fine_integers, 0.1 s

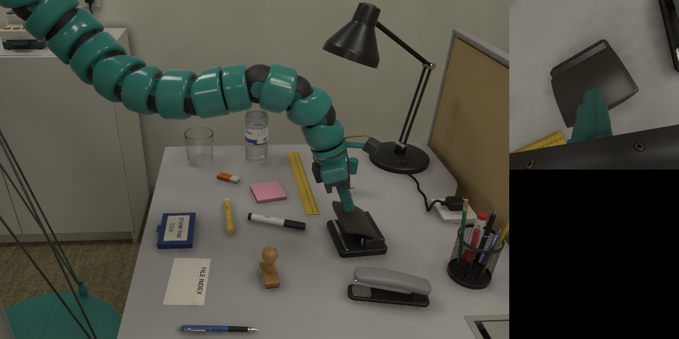R 475 -732 845, 20 -31 -93, -84 -55 0, 0. Camera -238 -1106 1396, 64 57 -51, 67 -74 1
47516,-73202,84512,25700,-13898,4919,0

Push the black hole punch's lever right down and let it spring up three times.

47468,-73148,84276,25709,-13914,4913,81
